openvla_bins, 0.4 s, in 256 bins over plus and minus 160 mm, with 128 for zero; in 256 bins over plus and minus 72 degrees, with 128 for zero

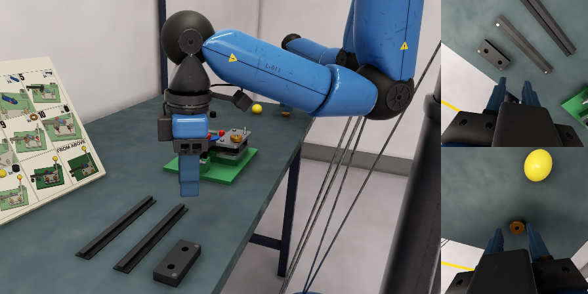R 248 -155 1304, -3 93 38, -17 -38 91, 45. L -52 58 561, -3 93 37, -17 -37 91, 32. Base. Camera 379, 3 -93 -37

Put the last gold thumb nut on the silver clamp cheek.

129 129 130 128 128 128 123 128 128 128 128 128 128 87 128 128 128
